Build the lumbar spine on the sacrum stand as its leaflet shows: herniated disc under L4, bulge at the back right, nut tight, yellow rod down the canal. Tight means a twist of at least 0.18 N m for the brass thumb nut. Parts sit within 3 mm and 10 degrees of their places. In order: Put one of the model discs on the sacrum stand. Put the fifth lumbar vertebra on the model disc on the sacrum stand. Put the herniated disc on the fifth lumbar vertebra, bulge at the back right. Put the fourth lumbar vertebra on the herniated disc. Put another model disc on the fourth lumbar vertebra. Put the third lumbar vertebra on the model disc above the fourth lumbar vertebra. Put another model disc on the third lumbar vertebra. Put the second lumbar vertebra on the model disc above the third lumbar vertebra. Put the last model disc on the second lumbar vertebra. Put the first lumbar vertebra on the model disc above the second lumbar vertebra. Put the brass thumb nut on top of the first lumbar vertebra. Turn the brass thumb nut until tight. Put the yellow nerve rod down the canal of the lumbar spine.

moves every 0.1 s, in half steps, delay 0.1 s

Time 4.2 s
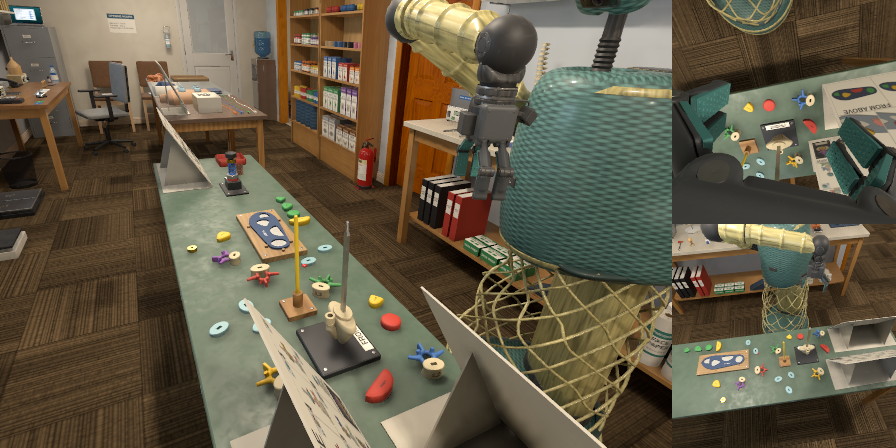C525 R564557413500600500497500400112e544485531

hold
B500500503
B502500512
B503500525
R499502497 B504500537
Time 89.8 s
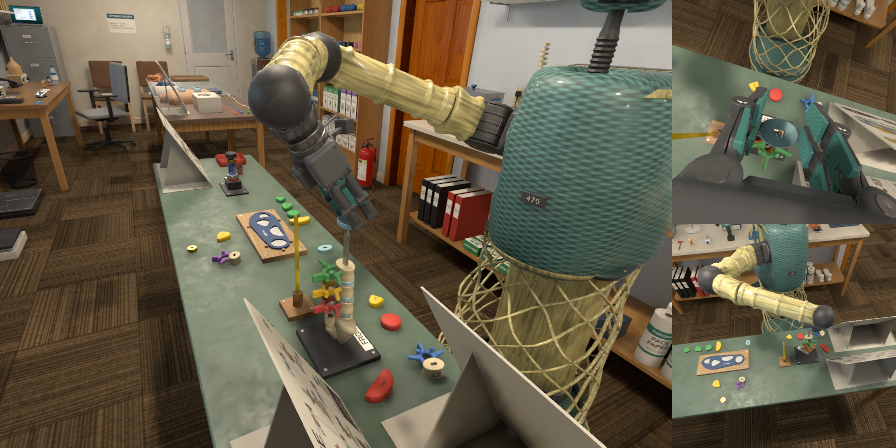C525 R508566404550583526545500411046e488510509

hold
hold
R501508498
R503516499
R500524500
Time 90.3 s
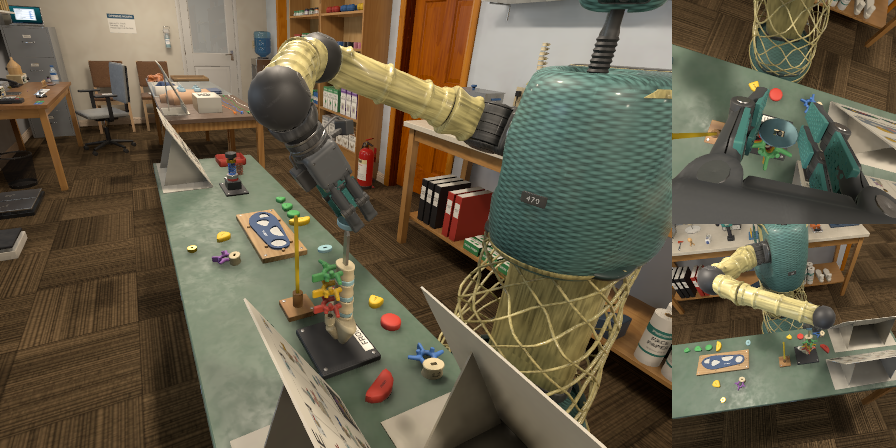C525 R508566404550583526545500411046e487510509

R500526500
R500540500
R501558503
R501566503
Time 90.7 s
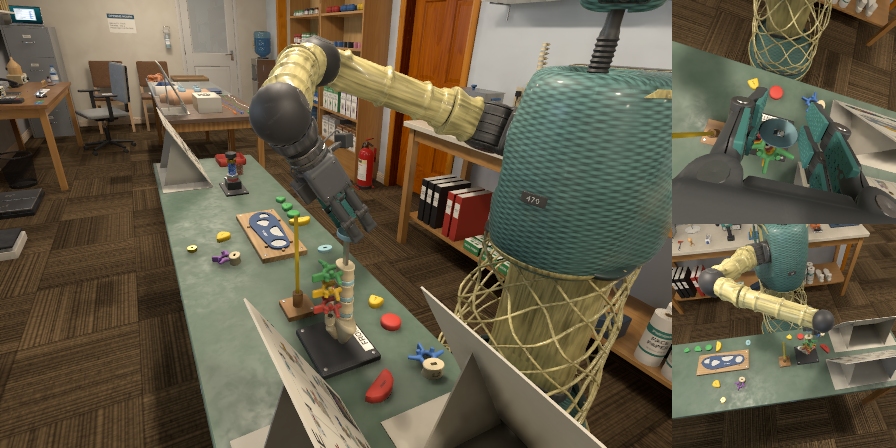C525 R508573404550583525545500411046e487513509

R501562503
R501542503
R499522502
hold
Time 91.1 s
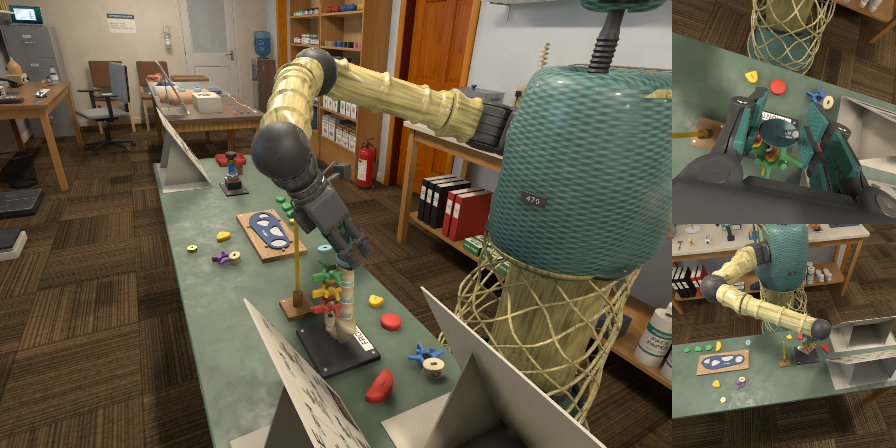C525 R508584404550583525545500411046e485519508

hold
R500500500500500500500
hold
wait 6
R500500500500500500515
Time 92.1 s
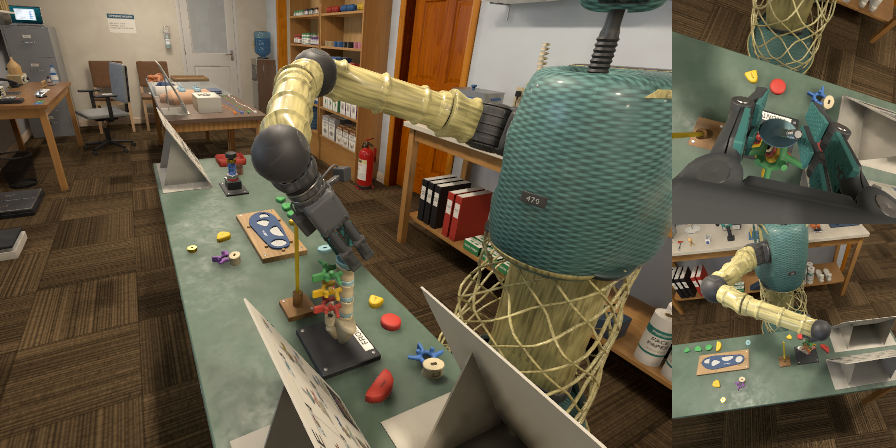C525 R508586404550583525545500411046e485519508

R500500500500500500513
R500502500
hold
R502500501
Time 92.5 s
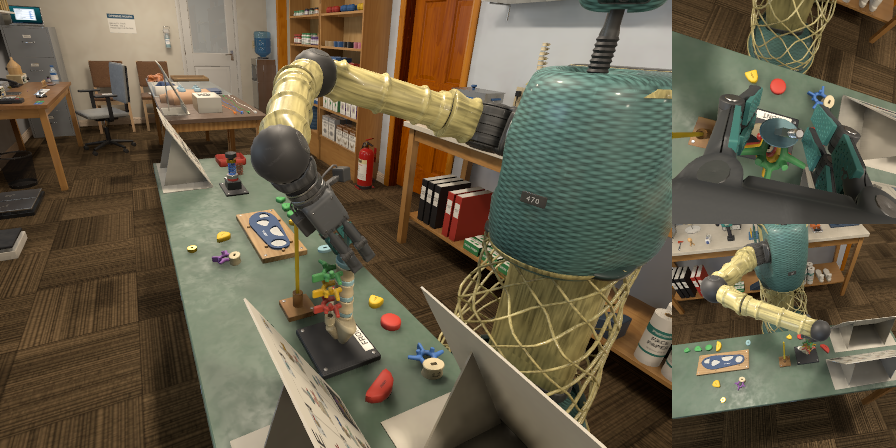C525 R508586404550583525545500411059e485519508

hold
hold
R493486495
R482468490
R472444484497496503500
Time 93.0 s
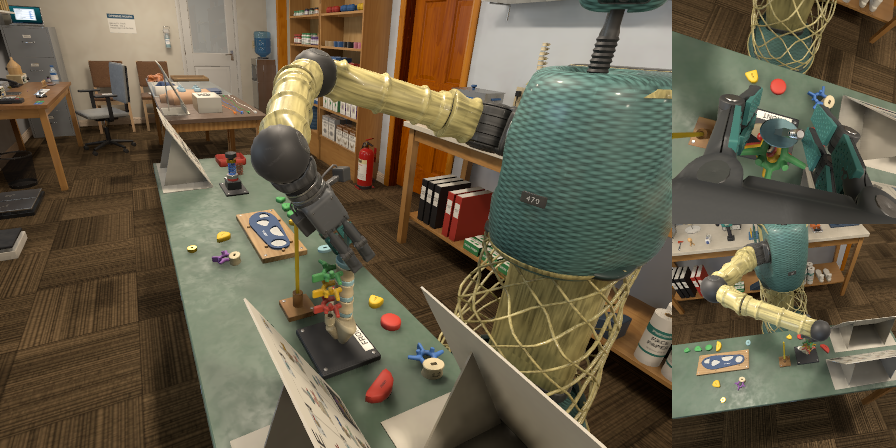C525 R507585404550583525545500411059e485519508

R464422473491490505500
R476410470484484506500
R500412474480480507500
R534426478473476508500
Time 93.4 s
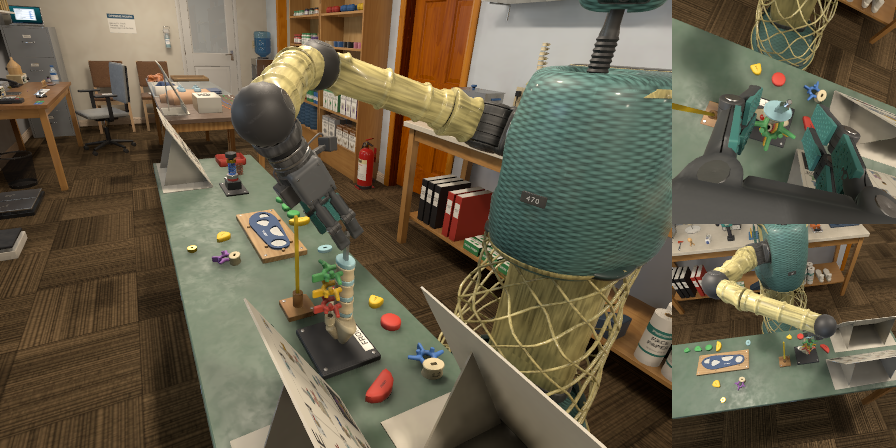C525 R501570399546586523551495414059e487513505

R568446479467470512500
R589478480461464516500
R596514480456458516500
R589546480453456517500
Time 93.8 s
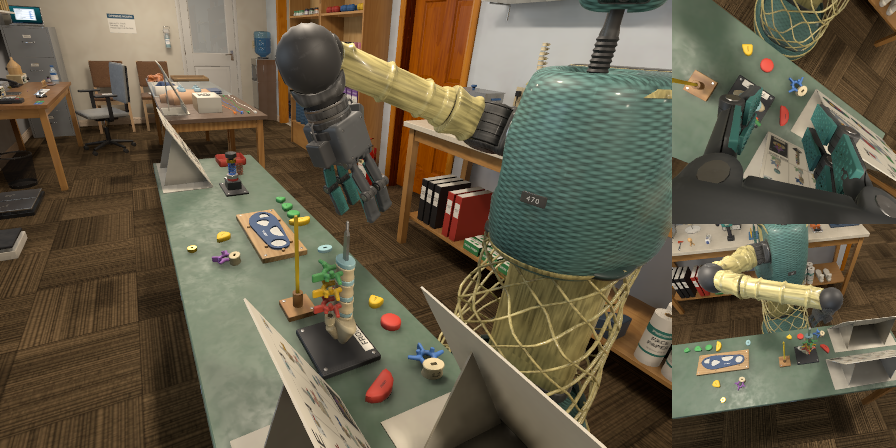C525 R513558394534593510570482430059e489507508

R578566481453454519500
R567580485452454521500
R561586485450454520500
R556594487452454521500
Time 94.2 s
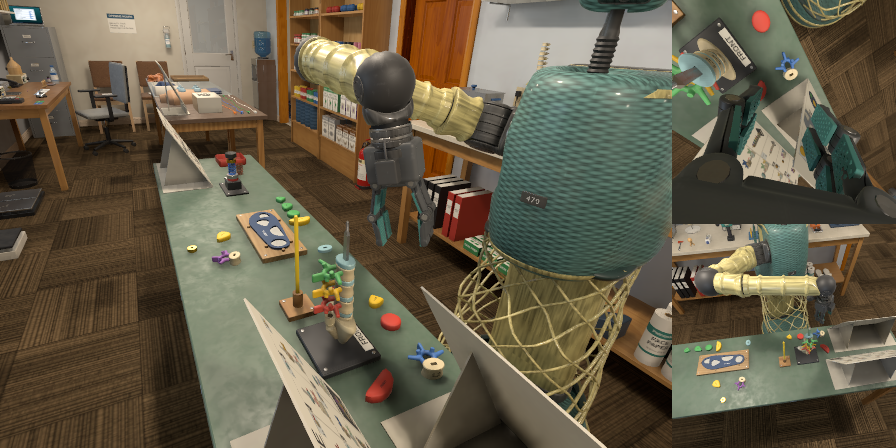C525 R529569390522597490589476461059e486513513

R552600485454456521500
R551608483456458520500
R549612482460462517500
R543614486468468514500
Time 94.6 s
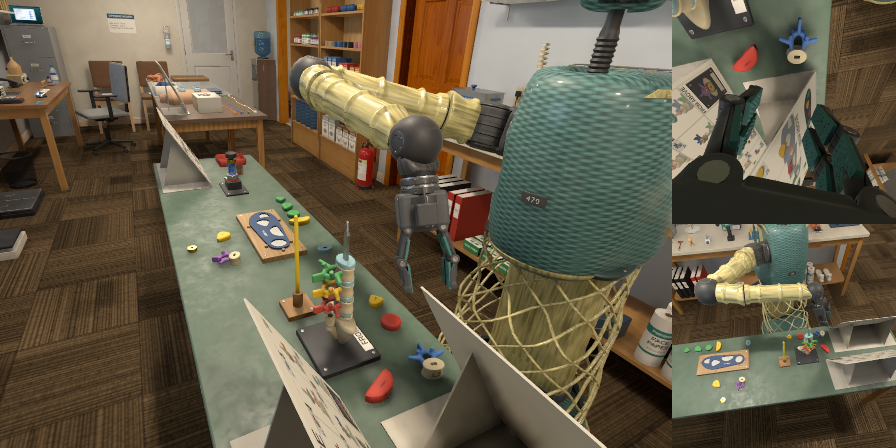C525 R540589387514592463599486500059e483525517

R537610490476476511500e489578491
R527600492483486508500e492572488
R514586497492494503500e496558489
R506562501e500544491
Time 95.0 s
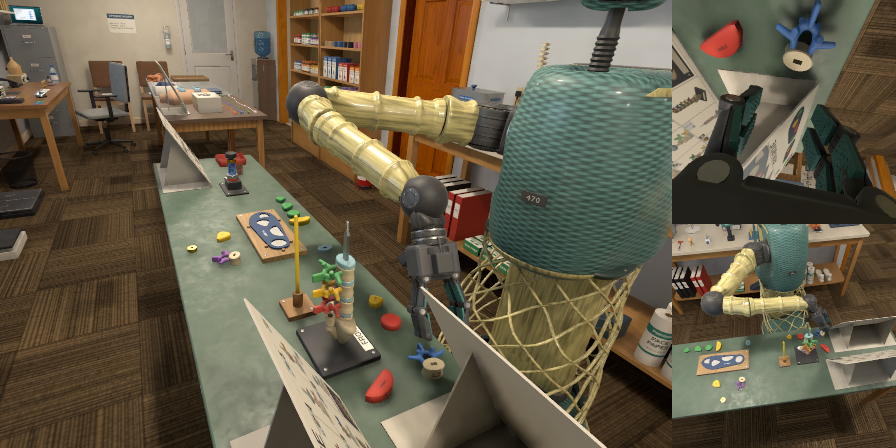C525 R549614383514584447597499524059e480540514

R502540501
R502522501
R500508500
hold
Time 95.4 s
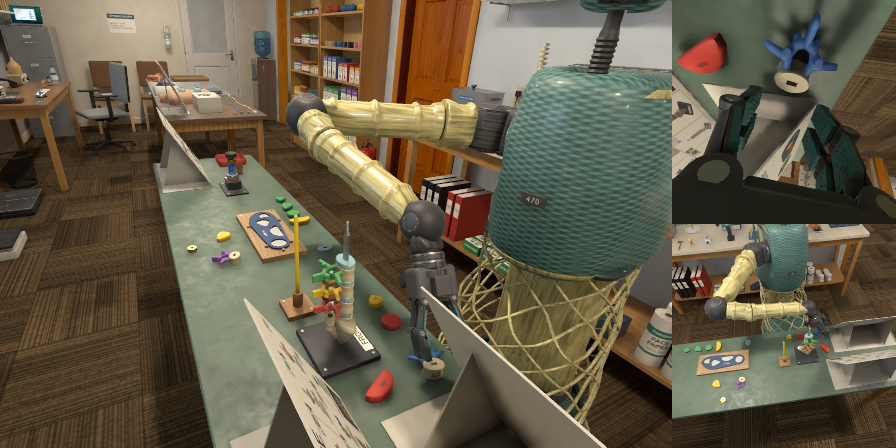C525 R550624383514583446597500525059e480546513

hold
R500502500
R501514498
R501526498
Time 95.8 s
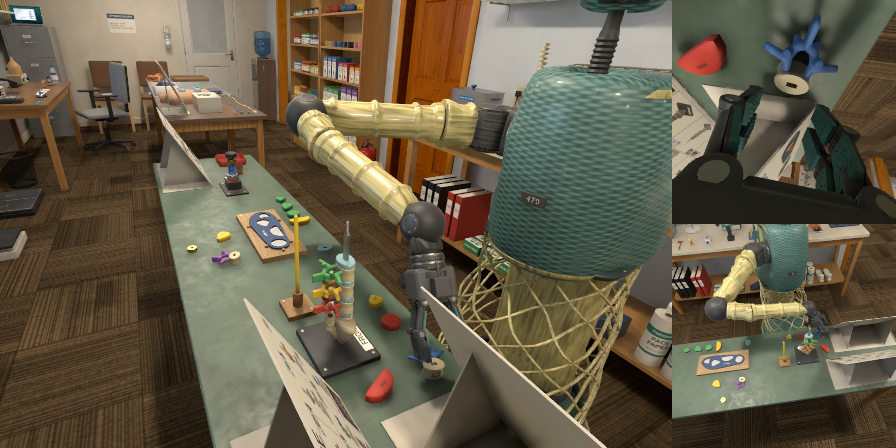C525 R550625383514583446597500525059e480547513

R501536498500502500500
R501538498
R502532501e500526496
R500522500
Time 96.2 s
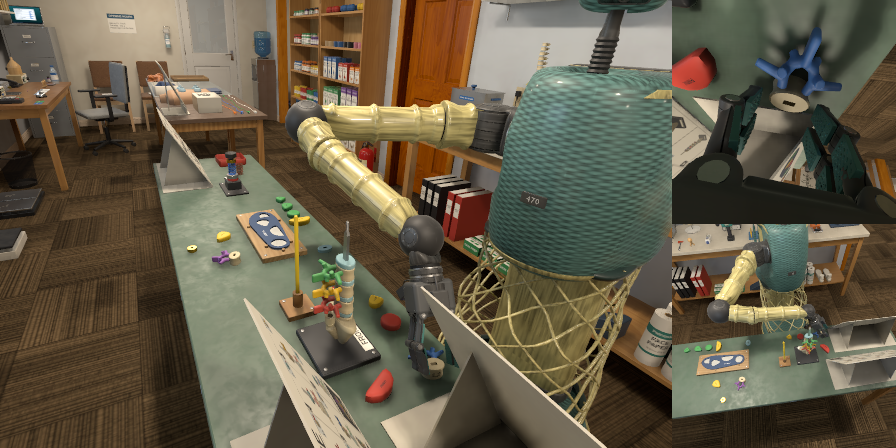C525 R550632383514583446597500524059e480550512

R500512500
R500504500
hold
R500500500500500500477
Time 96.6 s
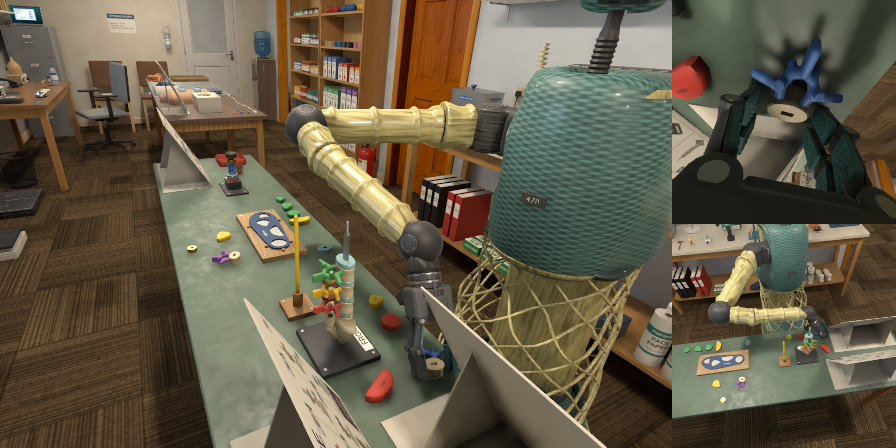C525 R550635383514583446597500524059e480553512

hold
hold
hold
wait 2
R500474500500500500490
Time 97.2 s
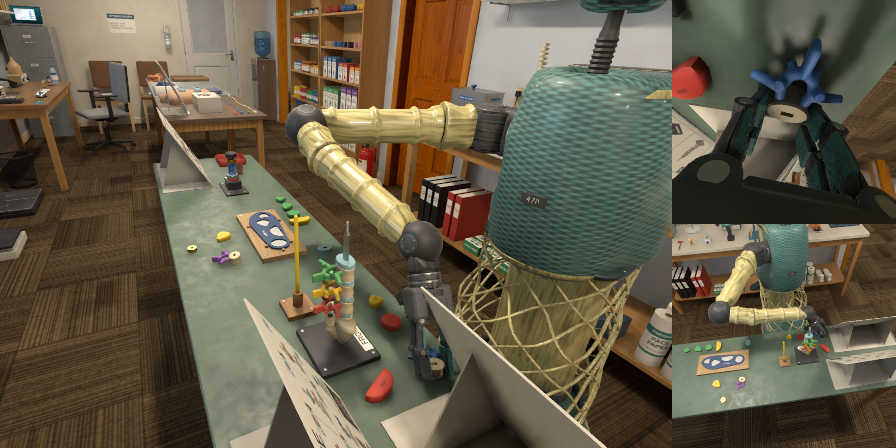C525 R550635383514583446597500524042e480553512

R499444502
R499412513e499448523
R497394523e501440538
R488390532500506500500e504434547
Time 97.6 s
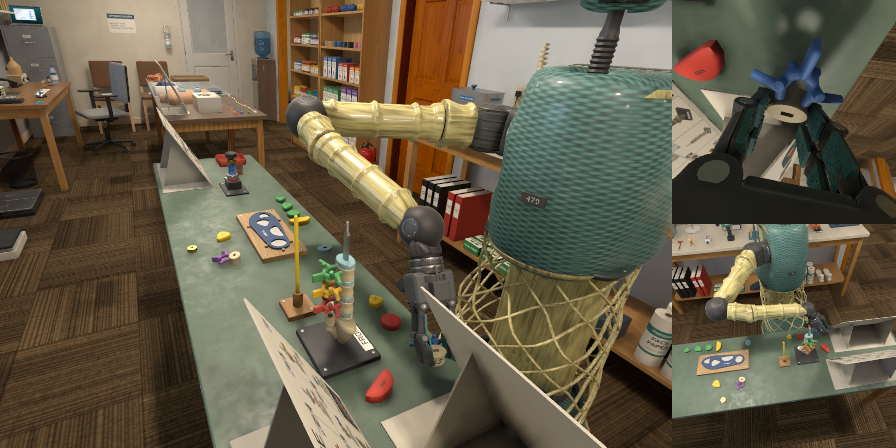C525 R550624384514583446597500524042e480546514

R486396538501516498500e503442554
R480398535501538498500e507440540
R480414531503560497500e508446517
R481428524504574495500e511448490
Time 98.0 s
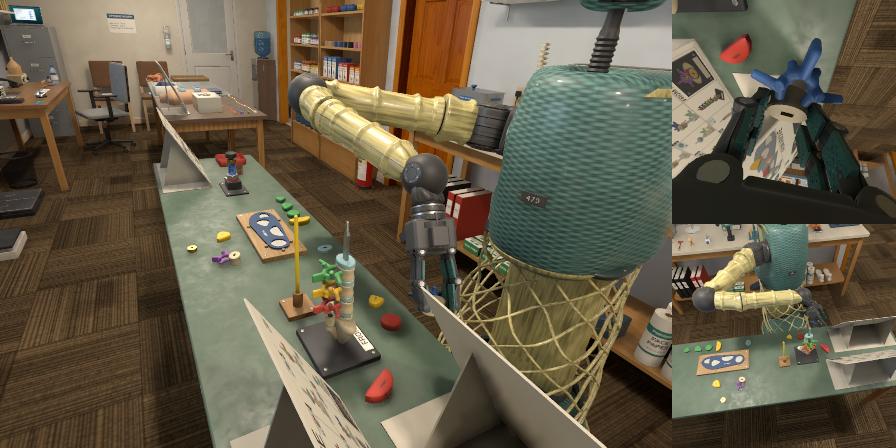C525 R547603391509583444599499515042e481533525

R482436523504580495500e509450474
R484444521503582497500e513446455
R484450521505584498500e516442442
R485454520505584498500e519444436
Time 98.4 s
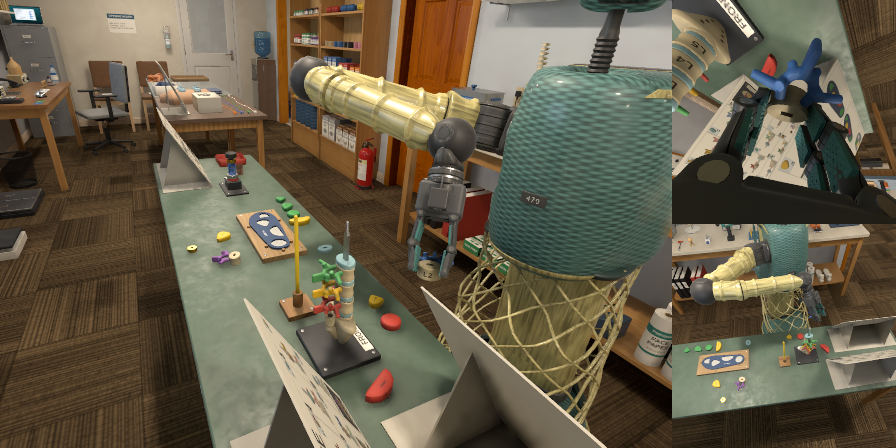C525 R543587397479584450589496455042e483522521

R483456519505586498500e523444432
R484458517505586498500e528444431
R487458516505586498500e528448436
R487460516505586498500e528456440
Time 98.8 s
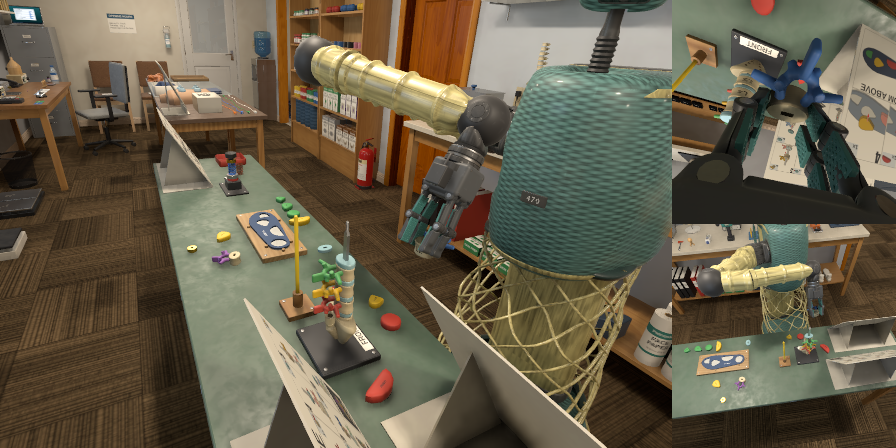C525 R540578401459586470553495415042e487511508

R485460515505586498500e525460448
R485462515505586498500e524466454
R484460513504584500500e524470460
R484462513504582500500e525462474
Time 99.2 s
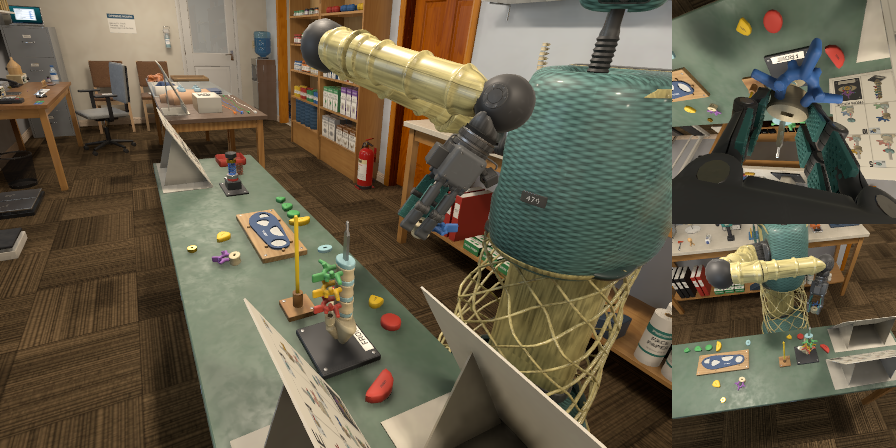C525 R536569405452588506485498401042e492502498

R482466512506582501500e544420484
R483464510506584501500e569380493
R485460509504584500500e584368497
R482460505503582499500e583384499
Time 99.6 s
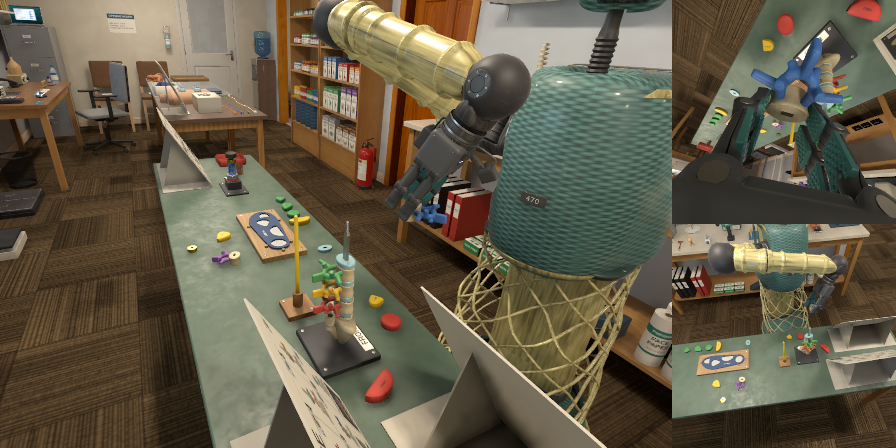C525 R532561408466587536430502428042e502486494

R474462504503584499500e554430501
R471464501503584499500e521472507
R470466500504582500500
R470464500504582500500
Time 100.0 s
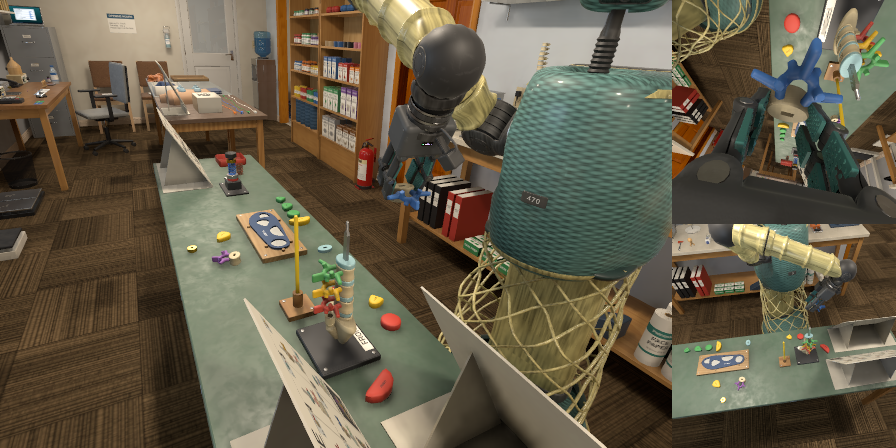C525 R528554409491586550403503476042e514470494

R467464496504582500500
R460468491506580501500e489506519
R454474486506578501500e481516520
R451488481504572502500
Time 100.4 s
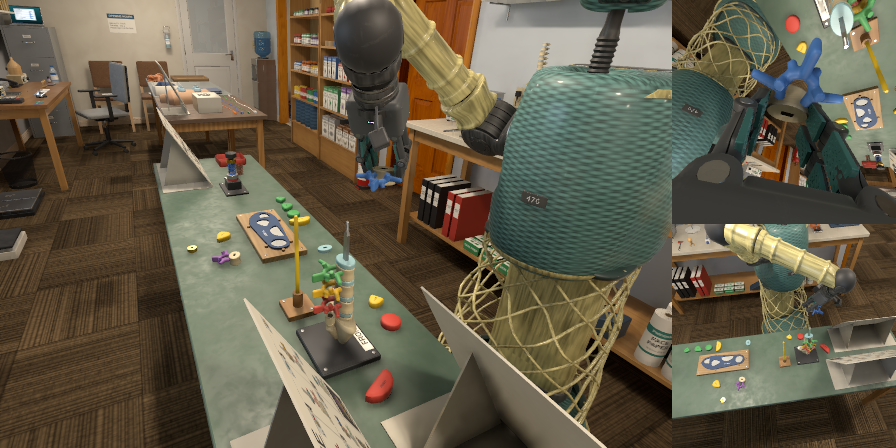C525 R520545408526584547410503544042e513469498

R452504479504564502500
R463532484504554502500
R475560487502546501500e469534517
R486572492500530500500e457552519
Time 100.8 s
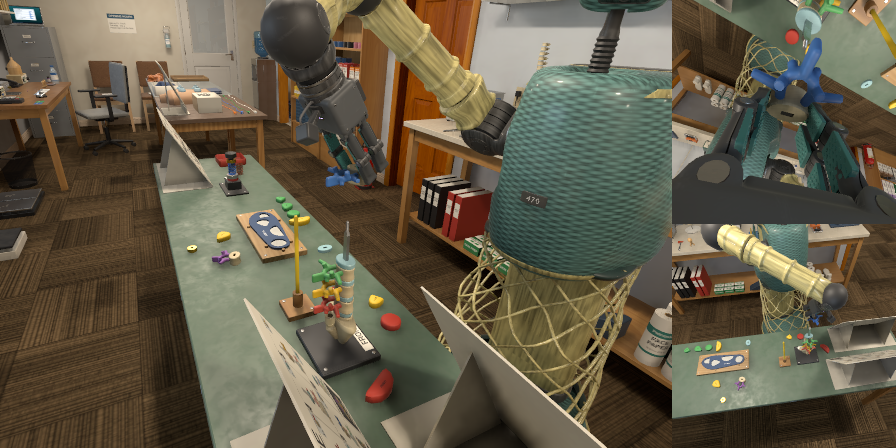C525 R510546404545583533441500581042e510472500

R494568498500516500500e466544509
R501550498e482526501
R503530497
R503512499
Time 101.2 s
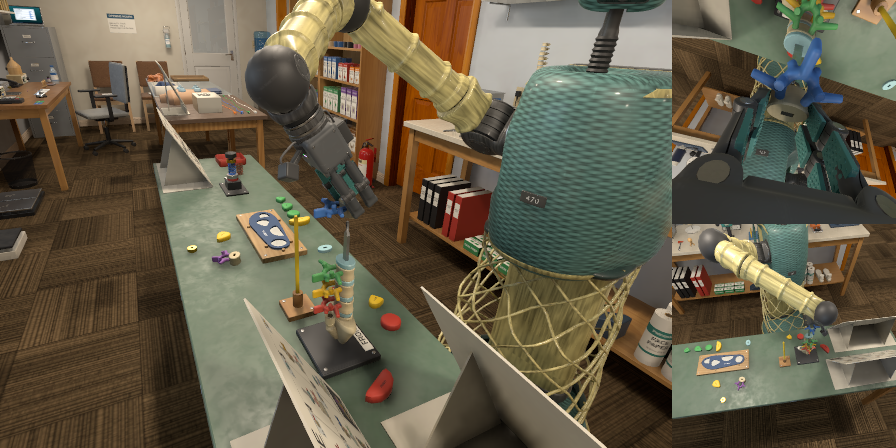C525 R508559404550582526454500589042e503481502

hold
hold
hold
hold
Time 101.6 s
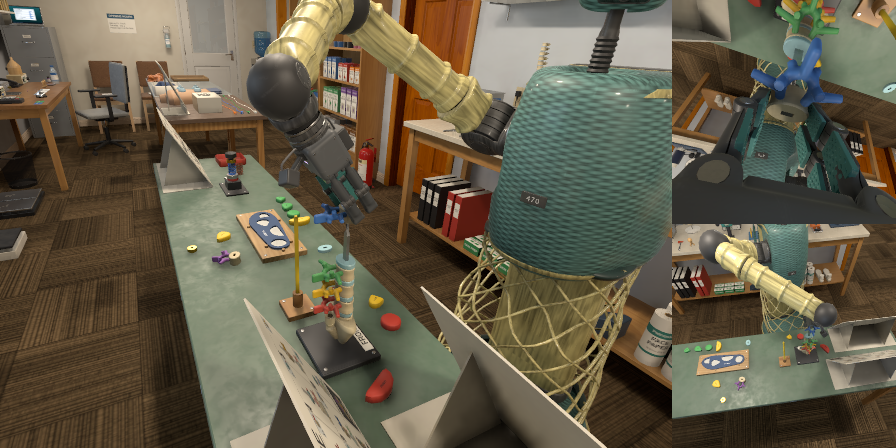C525 R508562403550583526454500589042e502482502

hold
R500502500
R498502499500504500500e491512507
R498504499e487518510
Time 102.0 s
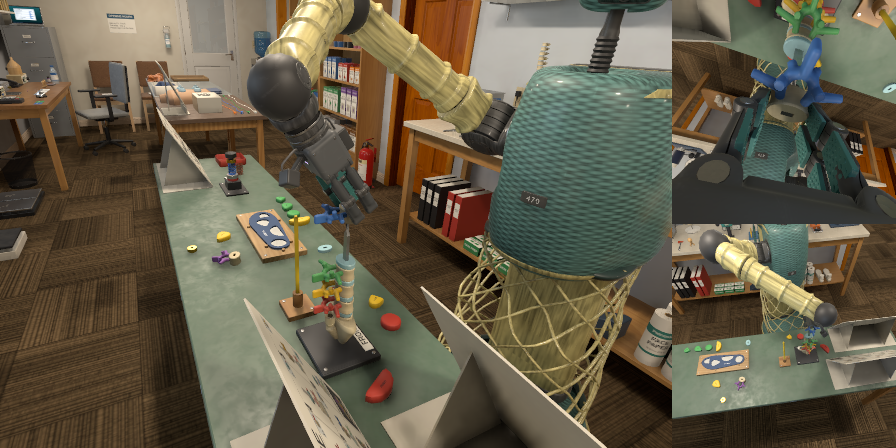C525 R508562403550583526454500589042e502482502

R498508499e489516506
R500510500e492512503
R503510499e492512503
R502510501e492512503
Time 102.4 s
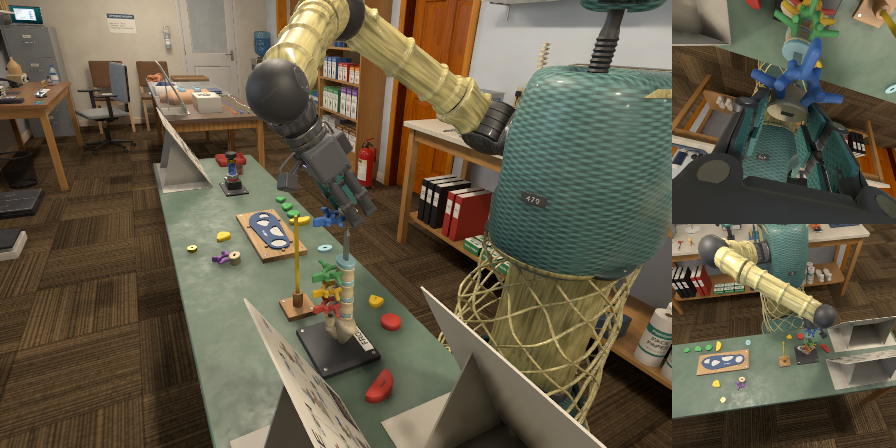C525 R508564403550583525456500590042e500485503

R500508500e495508502
hold
hold
hold
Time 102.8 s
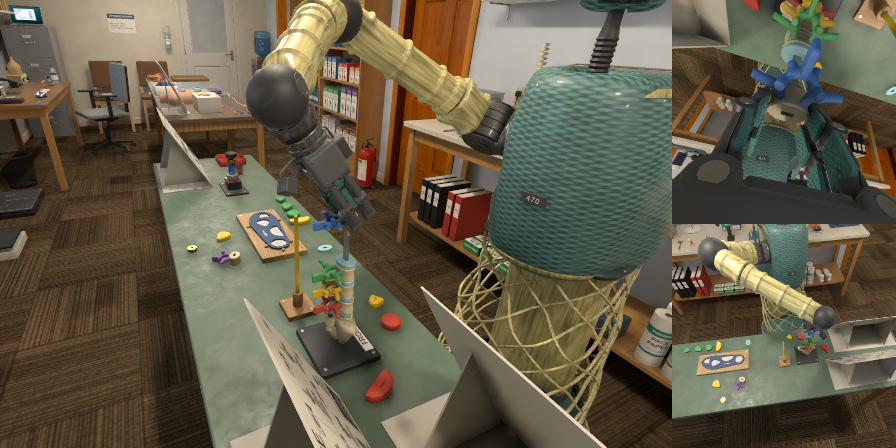C525 R508565403550583525456500590042e499487503

R500508500
R500518500
R500524500
R501526498
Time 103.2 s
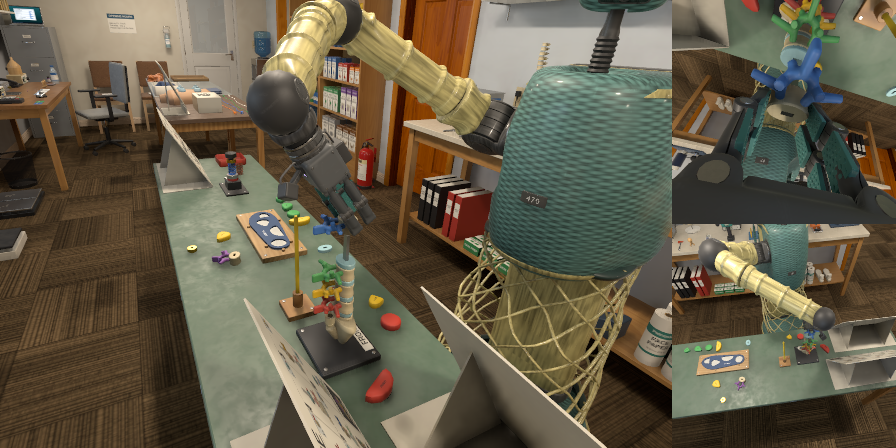C525 R508567403550583525456500590042e499488503

R500536500
R501548498
R498552499
R498548499
